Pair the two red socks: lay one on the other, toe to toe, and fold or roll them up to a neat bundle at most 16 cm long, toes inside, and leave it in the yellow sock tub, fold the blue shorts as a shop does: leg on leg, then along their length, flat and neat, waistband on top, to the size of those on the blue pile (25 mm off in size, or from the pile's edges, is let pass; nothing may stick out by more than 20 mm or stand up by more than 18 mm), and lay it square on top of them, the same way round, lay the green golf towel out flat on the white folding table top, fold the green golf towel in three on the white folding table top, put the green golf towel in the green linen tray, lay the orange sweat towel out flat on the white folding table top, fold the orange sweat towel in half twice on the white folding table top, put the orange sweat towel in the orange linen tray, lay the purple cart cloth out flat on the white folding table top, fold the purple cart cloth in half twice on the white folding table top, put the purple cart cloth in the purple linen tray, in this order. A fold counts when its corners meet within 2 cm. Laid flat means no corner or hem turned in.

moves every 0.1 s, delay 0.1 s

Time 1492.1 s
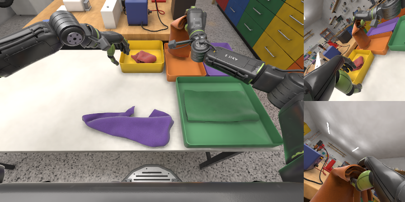C555 R543567413500544590500410544009t516538622i521562625m504562625r487559622l473560609e598565304 L470583367512598517445521419050t515486624i521421625m504420625r487420622l472418609e391550292 E500555

R500505514
R500502515
R500500516
R500499517
R500499518e482496509
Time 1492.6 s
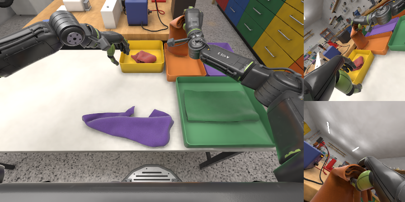C555 R543570422499544590500410544009t516538622i521562625m504562625r487559622l473560609e591566307 L470583367512598517445521419050t515486624i521421625m504420625r487420622l472418609e391550292 E500555

R500499518
R500498516
R501499514
R501498510
R501498506
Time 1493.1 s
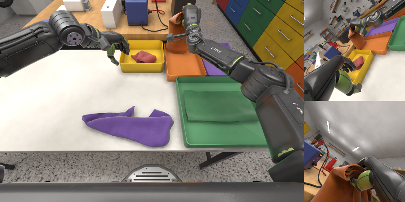C555 R543570432499544590500410544009t516538622i521562625m504562625r487559622l473560609e582565311 L470582366512598517445521419050t515486624i521421625m504420625r487420622l472418609e391550292 E500555

R501498502
R501498500501501500500
hold
R500499498
R501499498500500500500
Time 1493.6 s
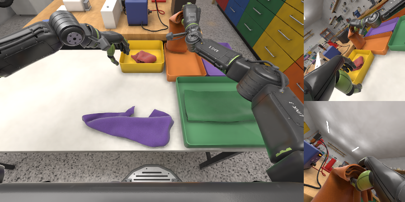C555 R543570434500544590500410544009t516538622i521562625m504562625r487559622l473560609e579565312 L470582366512598517445521419050t515486624i521421625m504420625r487420622l472418609e391550292 E500555

hold
hold
R500498498
hold
hold
R501498496
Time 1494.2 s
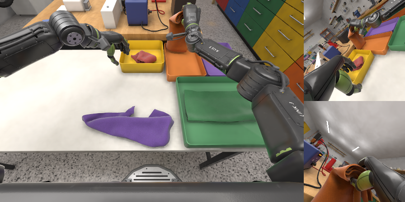C555 R543570433500544590500410544009t516538622i521562625m504562625r487559622l473560609e579565312 L470582366512598517445521419050t515486624i521421625m504420625r487420622l472418609e391550292 E500555

R500499492
R500499489500500500500
R501499487
R501500485499500500500
R501501484
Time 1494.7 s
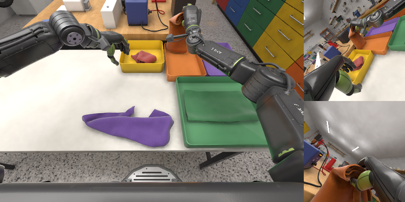C555 R543570430500544590500410544009t516538622i521562625m504562625r487559622l473560609e583566310 L470582366512598517445521419050t515486624i521421625m504420625r487420622l472418609e391550292 E500555

R501500484499500500500e513498495
R501501484499500500500
R501502485499500500500
R501504485498500500500
R501504486498500500500
